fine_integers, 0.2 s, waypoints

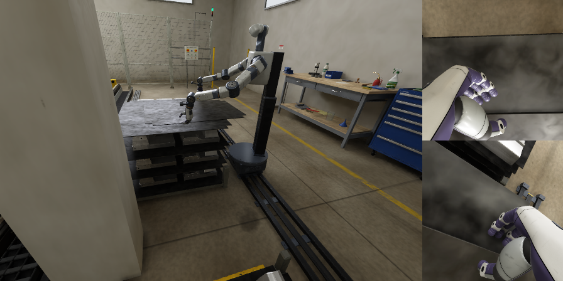R 637 -434 736, -11 50 -86, 20 -83 -51, 46, tips 15 18 124, 21 77 125, 5 82 126, -12 71 120, -28 84 111. L 679 402 767, 69 -43 -58, 49 -32 81, 38, tips 15 -21 125, 21 -74 125, 4 -74 125, -12 -74 122, -28 -76 109. Base. Camera 368 1781 1315, 3 -88 -47, -100 -6 4
63672,-43442,73589,-25859,-3059,700,4648,1535,1774,12397,2087,7685,12539,495,8160,12594,-1210,7125,12040,-2754,8416,11067,67854,40197,76726,19786,10764,5626,3842,1456,-2051,12464,2070,-7377,12504,367,-7410,12544,-1216,-7403,12161,-2795,-7607,10921,0,0,0

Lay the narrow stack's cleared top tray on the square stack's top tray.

61947,-45914,74682,-25332,-2825,679,3739,1534,2171,12446,2087,7167,12540,381,7666,12587,-1203,6735,12127,-2759,8481,10897,67473,40053,77286,19807,10709,5583,3817,1460,-2040,12463,2070,-7415,12537,367,-7389,12540,-1198,-7477,12126,-2798,-7622,10918,-2,7,1
